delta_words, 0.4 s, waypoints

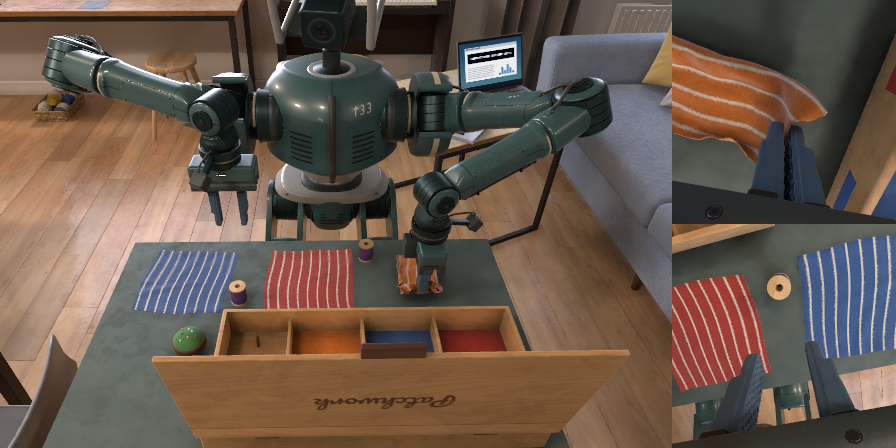R -190 563 734, 0 100 0, -100 0 -2, 35. L 169 695 699, 0 100 0, 2 0 -100, 3. Base. Camera 746, 0 62 79, 100 0 0

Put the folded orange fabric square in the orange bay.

R right 0 L left 12 up 115 away 24 tipaway 0 close 1 B500500500
